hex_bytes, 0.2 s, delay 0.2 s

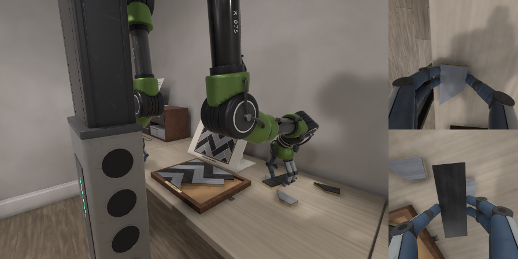R 334 348 664, 2 100 -3, 44 -3 -90, 43, tips 0 -30 145, 12 30 147, -12 30 147. L -328 415 984, -3 100 -2, 79 3 61, 43, tips 0 30 145, 12 -30 146, -12 -30 147. Base. Camera 1235, 0 21 98, 100 1 0

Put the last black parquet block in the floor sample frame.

7657697FB7F6814657C65800800800800800800800800800800800800800800800C6C800800800800800800800800800800800800
